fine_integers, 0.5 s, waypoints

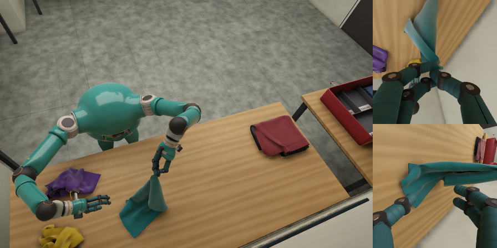R 593 -134 1002, -1 77 -64, 1 64 77, 60, tips 0 -39 145, 12 38 147, -12 38 147. L 588 129 1161, 36 -49 -79, 93 26 26, 0, tips 0 0 143, 12 -11 145, -12 5 143. Base. Camera 965 29 2130, -49 26 -83, 36 93 8
59270,-13365,100235,-33,-28365,-13318,5963,0,-3877,14534,1152,3834,14671,-1152,3758,14666,58791,12897,116145,15970,19250,-2061,0,0,-2,14265,1152,-1146,14543,-1151,524,14315,0,0,0

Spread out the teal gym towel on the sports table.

59241,-13385,100225,-34,-28365,-13317,5940,0,-3886,14530,1152,3843,14664,-1151,3775,14662,58785,12901,116161,15971,19246,-2058,47,0,-2157,12759,1152,799,13637,-1151,1887,13432,1,-6,0
